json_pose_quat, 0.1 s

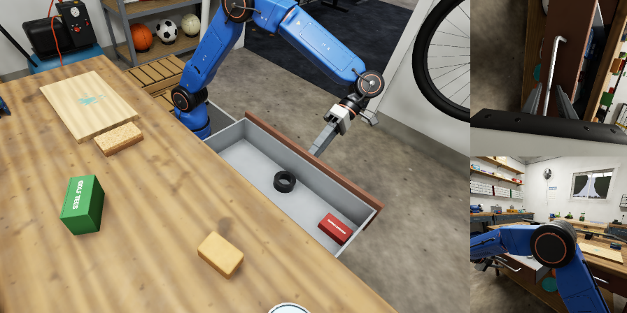R 1007 -97 69, 0 -76 -64, 0 -64 76, 36. Camera 1265 -701 691, -49 48 -73, 67 74 4
{"arm": {"position": [1.007, -0.097, 0.069], "rotation": [0.422, 0.907, 0.002, 0.001], "gripper": 0.036}}

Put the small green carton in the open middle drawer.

{"arm": {"position": [1.006, -0.089, 0.076], "rotation": [0.422, 0.907, 0.000, 0.005], "gripper": 0.076}}
